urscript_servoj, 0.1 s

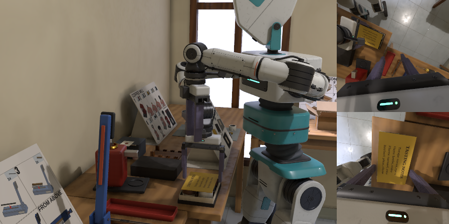R joints 90 -2 -109 87 -89 71 32, 383 72 860, 0 0 -100, 84 -54 0, 126. L joints 107 46 -93 90 -78 99 -135, 492 257 1089, 0 0 -100, 0 100 0, 58. Torso joints 401. Base. Camera 935 1407 1457, -29 -93 -23, -96 30 1
servoj([1.5646, -0.0381, -1.9070, 1.5187, -1.5581, 1.2370, 0.5532]) # right
rq_move(5) # right
servoj([1.8755, 0.8094, -1.6215, 1.5768, -1.3566, 1.7351, -2.3586]) # left
rq_move(140) # left
set_torso([0.401])
set_base([0.000, 0.000, 0.0000])

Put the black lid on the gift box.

servoj([1.5934, -0.0292, -1.8820, 1.5371, -1.5352, 1.2620, 0.5550]) # right
set_base([0.000, 0.000, 0.0001])
